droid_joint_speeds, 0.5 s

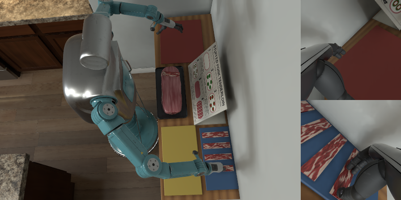R joints 56 55 -88 59 72 -19 21, 526 -477 883, 0 0 -100, 100 -7 0, 44, tips 14 16 124, 21 75 125, 4 75 125. L joints -10 61 -2 112 46 -52 20, 405 412 983, 0 0 -100, -100 7 0, 96, tips 15 33 110, 21 -125 110, 4 -127 111. Torso joints 452. Base. Camera 288 -636 2367, -4 39 -92, 99 -11 -9

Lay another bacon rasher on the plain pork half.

[0.00, 0.00, 0.00, 0.00, 0.00, 0.00, 0.00, 1.00, 0.003, 0.046, -0.002, 0.001, -0.024, -0.002, 0.000, -0.024, -0.002, 0.00, 0.00, 0.00, 0.00, 0.00, 0.00, 0.00, 0.00, 0.000, 0.000, 0.000, 0.000, 0.000, 0.000, 0.000, 0.000, 0.000, 0.000, 0.000, 0.000, 0.000]
